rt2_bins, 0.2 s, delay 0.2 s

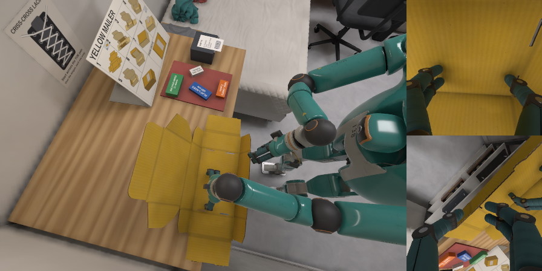R 445 19 95, 41 2 -91, 69 64 33, 34, tips 0 -26 145, 12 25 146, -12 25 146. L 611 150 20, 14 -4 -99, 10 99 -2, 102, tips 0 60 145, 12 -59 147, -12 -59 146. Base. Camera 666 201 741, -3 -35 -94, -100 -4 5

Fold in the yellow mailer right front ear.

0 128 119 131 140 143 106 177 128 128 128 128 128 128 128 128 128 128 128 128 128 128 128 46 128 128 128 128 128 128 128 128 128 128 128 128
